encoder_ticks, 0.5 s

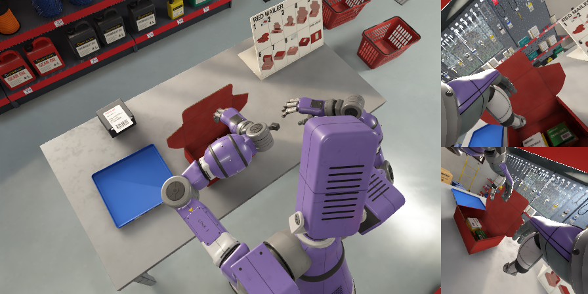R joints 15 48 33 127 84 -79 -18, 401 -303 212, 28 20 -94, 76 56 35, 58, tips 15 11 125, 21 83 125, 4 83 125, -13 84 122. L joints 100 11 -74 110 31 -107 82, 499 -66 246, 26 1 -97, -97 -3 -26, 59, tips 15 -10 124, 21 -84 126, 4 -83 125, -13 -83 122. Torso joints 483. Base. Camera 89 331 1235, 32 -29 -90, -58 -81 6
2221,2590,2423,3497,3002,1153,1846,58,15,11,125,21,83,125,4,83,125,-13,84,122,3181,2168,1204,3300,2402,829,2982,59,15,-10,124,21,-84,126,4,-83,125,-13,-83,122,483,0,0,2048

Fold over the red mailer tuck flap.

2222,2590,2422,3497,3002,1153,1846,58,15,11,124,20,83,125,3,84,126,-13,84,122,3311,2221,1200,3303,2480,865,2982,59,15,-9,124,21,-84,126,4,-83,125,-13,-84,121,482,0,0,2048
